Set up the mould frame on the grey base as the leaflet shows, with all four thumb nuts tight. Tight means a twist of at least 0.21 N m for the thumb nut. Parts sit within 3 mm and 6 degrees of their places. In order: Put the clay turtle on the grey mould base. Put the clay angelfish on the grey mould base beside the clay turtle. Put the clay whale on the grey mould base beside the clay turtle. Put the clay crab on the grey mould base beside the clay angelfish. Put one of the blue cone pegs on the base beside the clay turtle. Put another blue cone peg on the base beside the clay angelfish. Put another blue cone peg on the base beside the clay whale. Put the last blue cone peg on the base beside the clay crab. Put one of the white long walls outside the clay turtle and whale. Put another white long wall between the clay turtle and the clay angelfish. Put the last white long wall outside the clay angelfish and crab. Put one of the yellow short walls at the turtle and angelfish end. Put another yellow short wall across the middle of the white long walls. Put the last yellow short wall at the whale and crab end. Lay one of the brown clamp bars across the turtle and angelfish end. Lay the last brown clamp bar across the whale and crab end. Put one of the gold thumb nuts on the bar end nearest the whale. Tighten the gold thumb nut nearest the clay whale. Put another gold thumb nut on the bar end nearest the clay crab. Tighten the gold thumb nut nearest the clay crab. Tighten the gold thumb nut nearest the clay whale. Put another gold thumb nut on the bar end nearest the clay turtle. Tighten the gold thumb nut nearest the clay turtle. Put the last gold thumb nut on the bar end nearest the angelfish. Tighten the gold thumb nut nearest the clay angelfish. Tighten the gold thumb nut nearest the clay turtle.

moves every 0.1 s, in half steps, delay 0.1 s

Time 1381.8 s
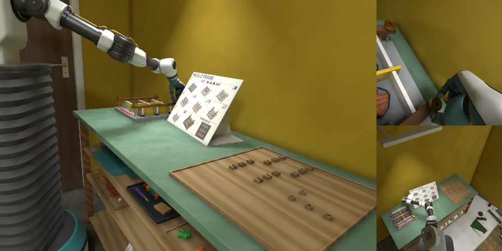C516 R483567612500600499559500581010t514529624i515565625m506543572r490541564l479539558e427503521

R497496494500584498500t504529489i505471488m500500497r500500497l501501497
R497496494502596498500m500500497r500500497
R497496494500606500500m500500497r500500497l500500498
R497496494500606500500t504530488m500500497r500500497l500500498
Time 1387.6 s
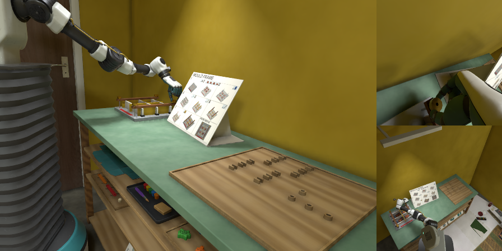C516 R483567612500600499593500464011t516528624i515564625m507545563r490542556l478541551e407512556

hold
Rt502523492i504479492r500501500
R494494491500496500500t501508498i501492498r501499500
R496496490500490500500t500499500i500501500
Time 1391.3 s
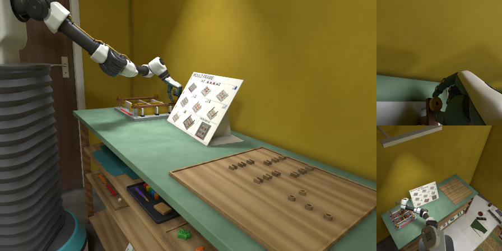C516 R483568612500600500600500496007t507531623i522563625m507543568r490541560l479540555e412516542

R494494491498566500500t516530488m500500497r500501497l500501498
R492494491500546500500
Rt512532487m500501498r500501498l500501498
hold
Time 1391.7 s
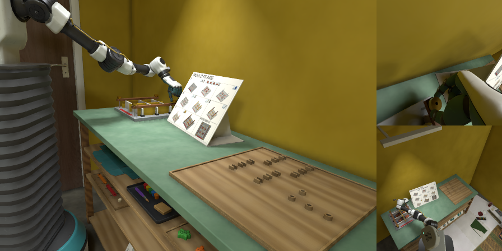C516 R483567612500600499593500464009t515529624i521564625m507543564r490542557l478541552e407512556

hold
R495496493500496500500t506520493i499482493
R497496492500490500500t500504499i500497499
R499496492502478500500t499498500i501501500l500500501
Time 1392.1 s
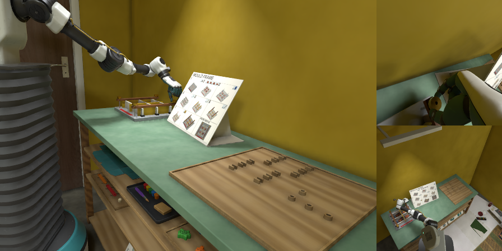C516 R482568612500600498594500467011t516529624i519566625m507544564r490542556l478541552e407513555

R501496492502464500500t499496500i501503500
R500496490502438500500t499492500i500505500m500499502r500499502l500499501
R499496492500416500500i497507500m500499506l500500503
R497496492500400500500t500496500i497503500m500500506r500499506l501498505
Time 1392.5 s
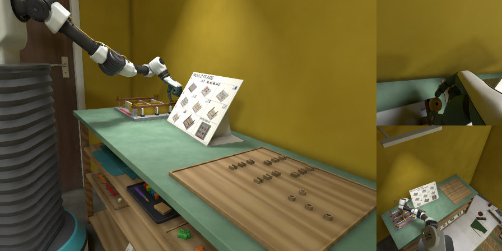C516 R483568612500600499600500505020t515521624i520571625m507543566r490541558l478541553e414516539

R497494492500390500500t500501500i496500500m500500506r500499504l500500503
R496492490502394500500m500500505l500500502
R499492492502410502500r500500502l500500502
R499494492502422502500i499500500
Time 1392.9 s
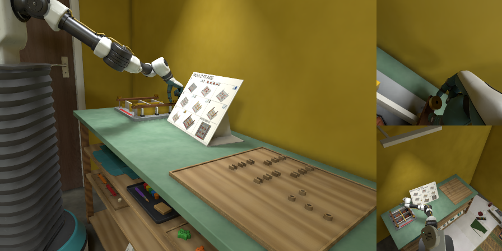C516 R483568611501600498569501572020t515522624i516571625m507543573r490540563l478540558e426506522

R497494494502438500500r500500502
R497492492502464500500r500500502l500500501
Rr500500502
Rl501499501
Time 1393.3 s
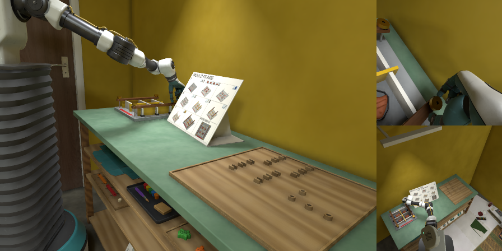C516 R483567612501600499551500586020t515522624i515571625m507543574r490540565l478540559e428501521

hold
Rt500505500i500495500
R497496492502502500500
R497496492502504500500t500505500i500495500
R497496494500506500500t500505500i500500499
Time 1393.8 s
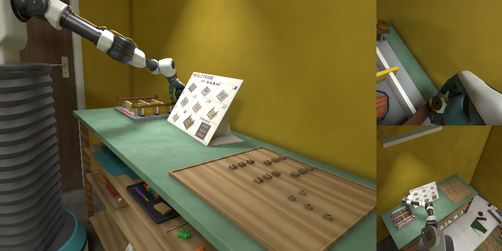C516 R483568612500600500553500585013t515527625i515568626m507543574r490540566l479539560e428502521

R497496494500508498500t500505500i500501500
R495496495500514498500t500504499i500494499
R497496492500526500500t502516495i502483496m500500498r500500498l500500498
R497496492500548500500t503527490i504473490m500500497r500500497
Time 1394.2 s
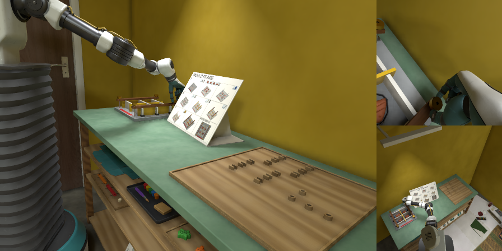C516 R483568612500600499560500580011t514529624i515566625m507543573r490540565l479539559e427504522

R497496494500570500500t504530488i505470488m500500497l501500497
R497496494502586498500t504530488m500500497r500500497
R497496494502602498500m500500497r500500497l501501497
R497496494500610498500t506531488m500500497
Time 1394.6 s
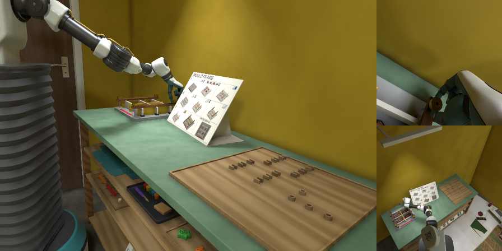C516 R483568612500600500593500536009t512529624i518564625m507543569r491540561l480539556e420513529

R497496494498596500500t507531487m500500497r500500497l500500498
R495496495498576500500t508531487m500500497l500500498
R496496490500564498500t509531488m500500497r499501497l500500498
R494496491500556498500
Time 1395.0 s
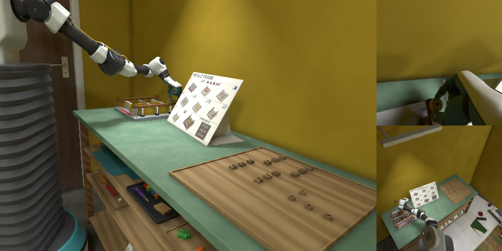C516 R483568612500600500598500479009t511529624i518564625m507543565r490540558l479540553e409515549

R494496491498534500500t510531487m500501498l500501499
R494496491498514500500
R494496491t511532487m500501499r500501499l500501499
hold
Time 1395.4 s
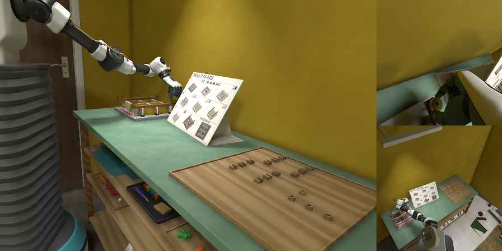C516 R483568612500600499593500464010t513529624i518564625m507544563r490541557l478541552e406512557

Rt509528489i502474489
R494496491500496500500t503513496i500488496
R496496490502492500500t499500500i500501500
R496496490502482500500t499497500i500502500r500499500
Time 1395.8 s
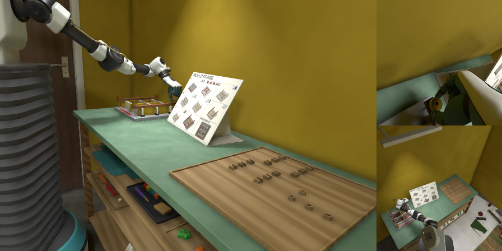C516 R483568612500600499595500467013t513527624i517566625m507545563r490542556l478541551e407513556

R498496488500470500500t499496500i501504500
R498496488500446500500t501493500i500506500m500499504r500499504l500499502
R498496490502422500500t502495500i499506500m500500506l500498505
R497496492502404500500t502498500i498502500m500500506r500501505
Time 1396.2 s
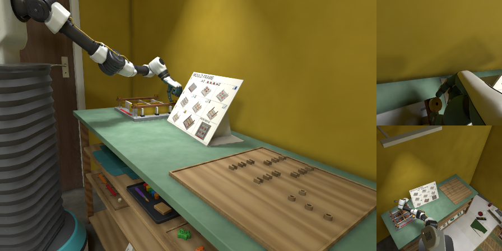C516 R483568612501600499600499508022t514521624i517572625m507544568r490540560l478539555e413516541

R499494494500392502500m500500506r500500505
R499494494500390502500i499499500m500499505r500500504l501500502
R499492492502404500500r500499503
R497492492502418500500i499500500r500500502l500500502
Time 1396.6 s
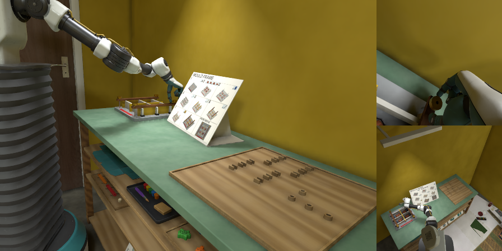C516 R483568612501600498571501570020t514522624i516572625m507543573r490540565l479539557e425507523

R497492492502426500500m500500501l500500502
R499492492502432502500
R498494490502438502500
R499494492502442500500
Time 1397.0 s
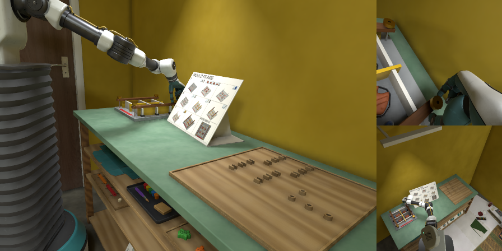C516 R483568611500600499538501593020t514522624i515572625m507543574r490540566l479539559e429500523

R495494493502446500500
R491494493502464500500
hold
hold
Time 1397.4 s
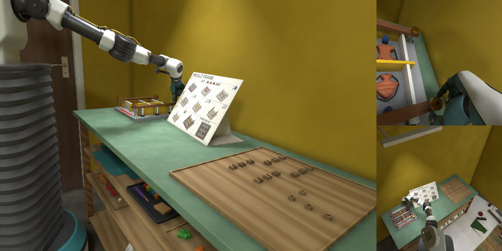C516 R483568612500600500513500599020t514522624i515572625m507543574r490540566l479539559e428500528

hold
Rt501501500i500499500
R497494492500502500500t501505500i500495500
R495494493500504500500
R495492493500506500500t500504500i500495500
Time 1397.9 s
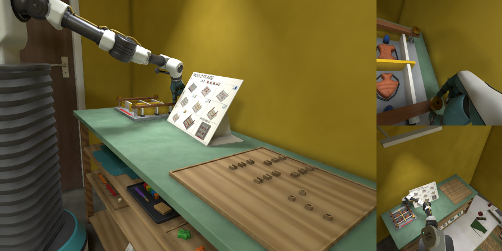C516 R483568612500600500514500599015t515525624i515569626m507543574r490540566l479539559e428500528

R495492493500508498500t500504500i500499500
R497492492500516498500t500504500
R496494490500526498500t500499500i500498500
R496494490500542500500t501510497i502487497m500500499r500500499l500500499
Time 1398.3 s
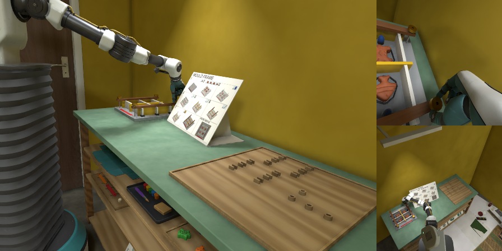C516 R483567612500600499524501597013t515528625i515568626m507543574r490540566l479539559e428500525

R495496493502554500500t502522493i504476492m500500497r500500497l500500497
R495496493502558498500t503529489i505469487l501500497
R495494493502562498500m500500497r500500497
R497494492500572500500t505529488m500500497r500500497l501501498
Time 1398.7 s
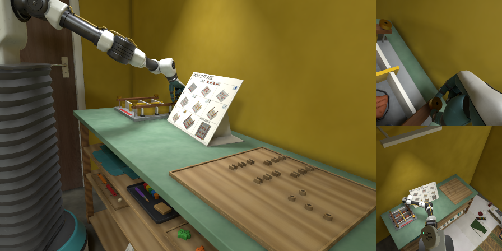C516 R483567612501600499563500578009t513530624i517565625m507543570r490540562l479539556e427503521

R497496494500584500500m500500497l501501498
R497496494500594500500m500500497r500500497l500500498
R499496494502606498500t506529489m500500497l500500498
R499496494500608498500m500500497r500501497l500500498
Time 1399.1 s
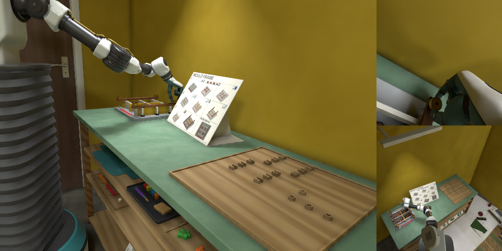C516 R483567612500600500595500532010t514529624i517564625m507543567r490540559l479540554e419513530

R497496494500592498500
R495496495498574500500m500501498r499501498l500501499
R497496492500564500500
R494496491498552500500
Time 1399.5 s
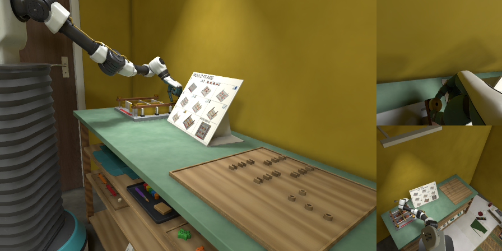C516 R483567612499600499597500477010t514528624i517564625m507544564r490541557l479541552e409514551

Rt507531488i504473489m500501498r500501499l500501499
R492496491500510498500
hold
R494496491
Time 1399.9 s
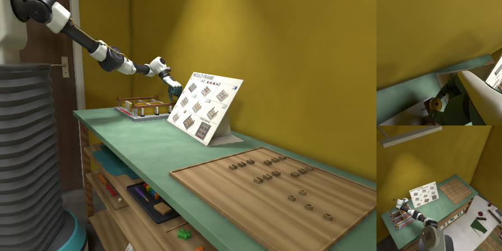C516 R483567612500600499593500464011t516529624i515564625m507545562r490542556l478542551e407512556

hold
hold
R495496493500496500500t503525491i504477492
R497496492500490500500t501510498i501491498
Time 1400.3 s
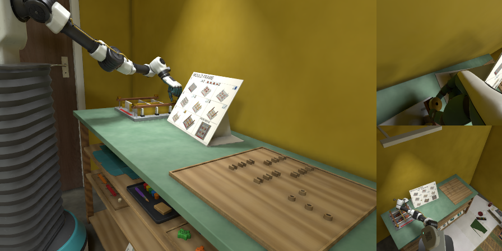C516 R483567612500600499594500465011t516529624i515565625m507545562r490542556l478542551e407512556

R497496492500480500500t500499500i500501500
R499496492502466500500t500497500i500503500
R499496492502440500500t500495500i500504500
R499496492502420500500t499494500i500505500m500499505r500498503l500499501
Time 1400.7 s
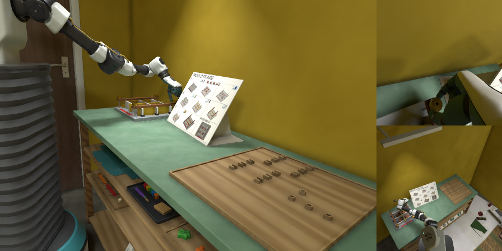C516 R483568612500600499600500496017t516524624i515569626m507545562r490542556l478542551e411516546

R497496492500404500500t499495500m500499506r500498506l501498505
R497494492500398500500t499498500i500502500m500500506r500500505l500499504
R497494492502400500500t499500500m499500506r500500503l500499503
R499492492502408502500m499500505r500500502l500500502
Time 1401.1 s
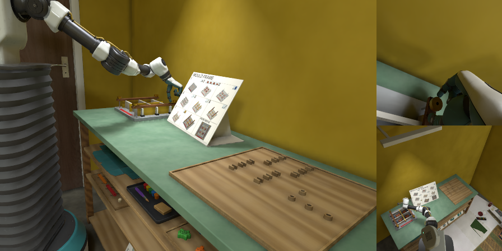C516 R483568612501600498585500553021t515521624i515572626m507544570r490541562l478540555e422510526

R499492492502416502500t500501500m500500502r500500502
R499492492502426500500t500501500m500500502r500500502l500500502
R498494490502436500500m500500502r500500502
R498494490500440500500r500500502l500500502
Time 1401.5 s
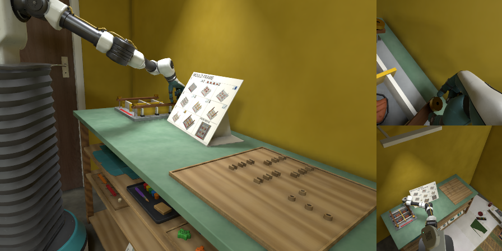C516 R483568612501600499543501590020t515522624i515572626m506544573r490541565l478540558e428502522

R497492492502454500500
R495492495502474500500l501500501
hold
hold
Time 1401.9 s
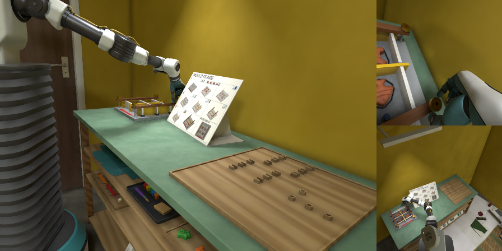C516 R483568612501600499527500596020t515522624i515572626m506544574r490541566l479540559e428500525

Rl500499501
Rt500505500i500494500
hold
R495494493500504500500t500505500i500494500
R495494493500506500500t500504500i501493500
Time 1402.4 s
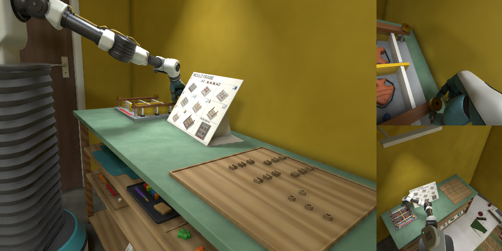C516 R483568612500600499528500596014t515527624i515567626m506544574r490541566l478539560e428500525

R492494491502508500500t500501500i500497500
R494496491502514498500t501512497i502487496m500500499r500500499l501501499
R494496491500526498500t503523492i504477491m500500497r500500497l501500497
R496496490500544500500t504530488i506469486l501500497
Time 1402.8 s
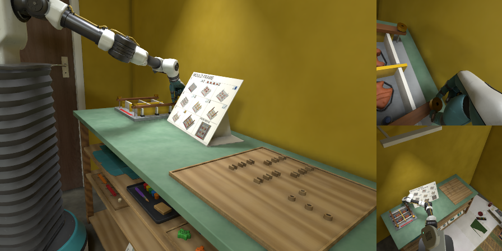C516 R483568612501600499537500593011t514529624i516565626m506544573r490541565l479539559e428501523

R496494490500558500500i505470487m500500497r500500497l501500497
R497494492500566498500t505530488i505469486m500500497r500500497l501500497
R497496492500578498500m500500497
R497496492500592500500m500500497r500500497l500500498
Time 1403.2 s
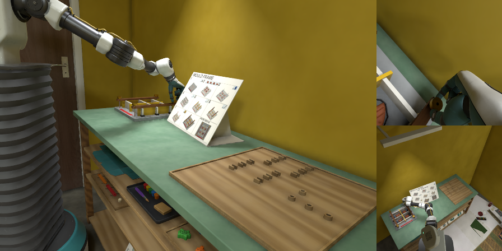C516 R483568612500600499573500568010t515529624i516565626m506544569r490540561l480539555e425506523

R497496494502606500500
R497496494500610498500m500500497r500501497l500501498
R495496493498600498500
R495496493498582498500i504470487m500500497l500501498
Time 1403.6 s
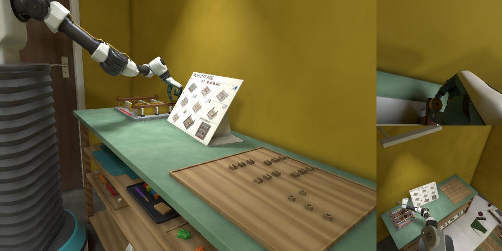C516 R483568612500600500600500505010t514529624i517564625m506544565r490541558l479540553e414516539

R495496493498570500500t506531488r499501498
R492496491498560500500
R492494491500536500500t505531488m500501499r500501499l500501499
R492494491500514498500
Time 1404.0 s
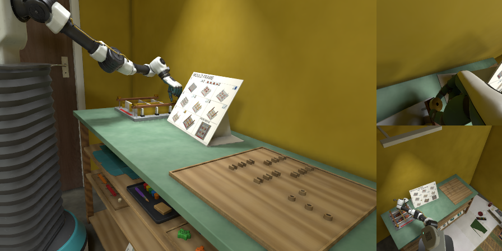C516 R483568612499600499594500465010t515529624i515564625m506545563r490542556l478541551e407512556

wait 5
R492496491
hold
hold
R492494491500496500500t503522492i504478492
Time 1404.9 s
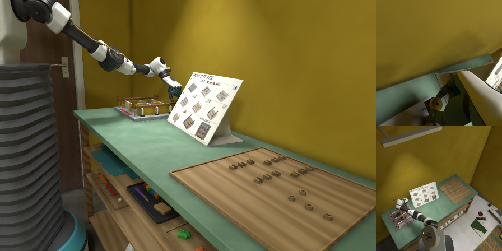C516 R483568612500600499594500465010t516529624i515564625m506545563r490542556l478541551e406512557

R492496491500490500500t501506498i501493498
R496496488502480500500t500498500i500501500
R498496488502466500500t500496500i500503500
R498496490502440500500t499494500i500504500m500500501
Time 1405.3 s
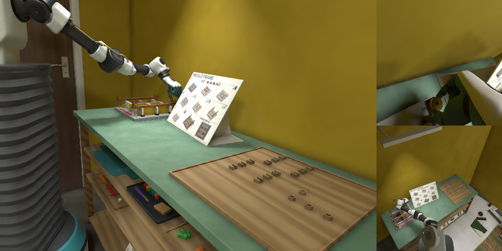C516 R482568612500600499597500478014t516527624i515568626m506545563r490542556l478541551e409515550

R499496492500416500500t499493500i500505499m500501504r500498503l501498502
R499494492500402500500t499496500m500500506r500498506l500498505
R499492492502396500500t499499500i500501500m500500506l500499504
R499492492502400500500m500499505l500500503
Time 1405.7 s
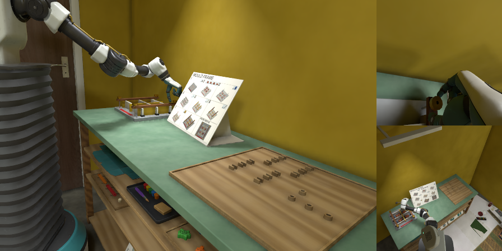C516 R482568612500600498595500530022t515521624i515572625m506545568r490540560l478539554e420513529

R499492492502406500500r500500502l500501503
R499492494502416502500m500500502r500500502
R499492494502426502500m500500502r500500502l500500502
R499492492502436500500r500500502
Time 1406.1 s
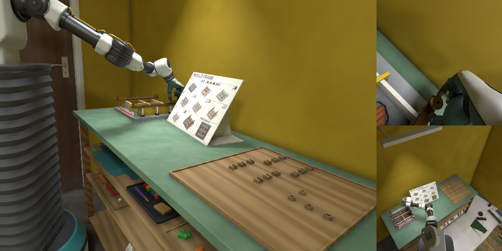C516 R482568612500600499554501584021t515522624i515572625m507544572r490540564l478540558e428503521

R499492492502442500500r500500502
R499492492502458500500m500499501l501500501
R495494493502478500500
Rm500500501l500499501
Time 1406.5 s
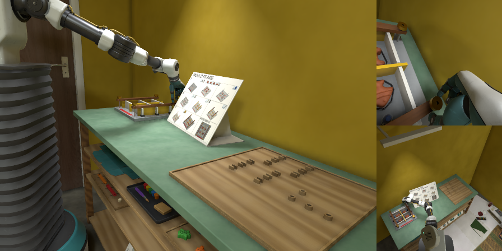C516 R483568612500600500528500596021t515522624i515572625m507544573r490540565l479540559e429500524

Rl500499501
hold
R496494490500502500500t500504500i500495500
R497494492500504500500
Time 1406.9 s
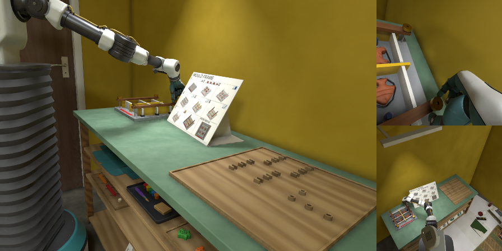C516 R483568612500600499527500596017t515524624i515569626m507544574r490540566l479539560e429500524

R497494492500506500500t500504500i500494500
R497494492t500503501i500499500
R497494492502508498500t500503500
R497494492502518498500t500504500
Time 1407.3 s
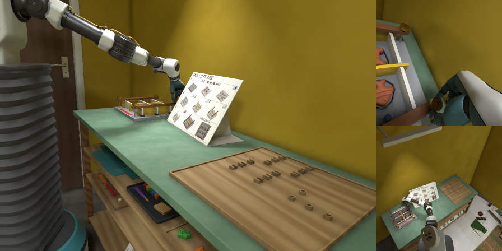C516 R483568612500600500531500595014t515527625i515568626m507544574r490540566l479539560e429500524

R496494490500530500500t500502499i500497499
R497494492500546500500t501513496i502485496m500500498r500500499l500501498
R497494492500560498500t502524492i504474491m500500497r500500497l501500497
R497494492502568498500t503530488i505469487m500500497l501500497
